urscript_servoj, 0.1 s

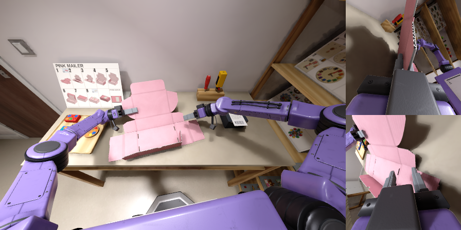R joints 115 61 43 107 -25 -28 -20, 537 -175 86, 32 70 -63, 51 -69 -51, 45. L joints 76 28 66 40 56 -98 -45, 631 128 102, 4 -100 7, -70 3 71, 7. Torso joints 706. Base. Camera 126 -13 618, 63 -11 -77, -17 -99 0
servoj([2.0081, 1.0710, 0.7454, 1.8721, -0.4314, -0.4940, -0.3418]) # right
rq_move(133) # right
servoj([1.3191, 0.4910, 1.1538, 0.6947, 0.9715, -1.7052, -0.7895]) # left
rq_move(237) # left
set_torso([0.706])
set_base([0.000, 0.000, 0.0000])

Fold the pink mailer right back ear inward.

servoj([1.8657, 1.0758, 0.8783, 1.8045, -0.3163, -0.4793, -0.4419]) # right
servoj([1.3192, 0.4930, 1.1575, 0.6961, 0.9754, -1.7109, -0.7849]) # left
rq_move(254) # left
